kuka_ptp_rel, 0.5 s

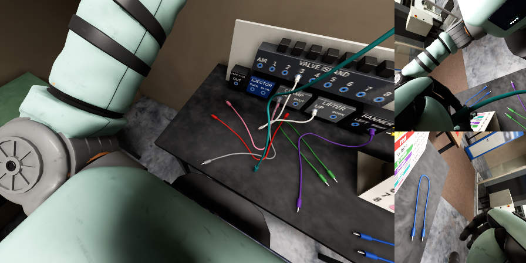R joints 135 74 -134 106 -109 136 -82, 356 -351 264, -30 17 -94, -50 -87 0, 12, tips 15 22 90, 14 57 92, 5 37 62. L joints 123 23 -44 63 162 -120 -25, 371 -110 516, 36 -19 -91, 77 61 18, 2, tips 15 -27 90, 16 -47 91, 6 -38 53. Torso joints 276. Base. Head 30 56. Camera 100 34 537, 41 28 -87, 50 -87 -5

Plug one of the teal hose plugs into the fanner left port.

R: PTP_REL {A1 0.08, A2 0.02, A3 0.01, A4 0.11, A5 0.01, A6 0.05, A7 0.07}
R: GRIP(12.3)
L: PTP_REL {A1 3.93, A2 -7.98, A3 6.87, A4 -16.78, A5 -6.15, A6 -8.51, A7 3.38}
L: GRIP(0.0)
